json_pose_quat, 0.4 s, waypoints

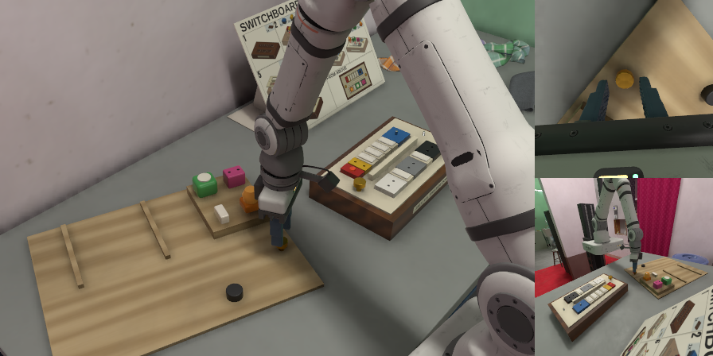R 525 -55 54, 0 0 -100, -50 87 0, 37. Base. Camera -36 465 788, 59 -51 -62, -66 -75 -1
{"arm": {"position": [0.525, -0.055, 0.054], "rotation": [0.003, 0.257, -0.966, 0.002], "gripper": 0.037}, "base": [0.000, 0.000, 0.000]}

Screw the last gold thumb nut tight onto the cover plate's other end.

{"arm": {"position": [0.524, -0.055, 0.027], "rotation": [0.002, 0.253, -0.967, 0.002]}}
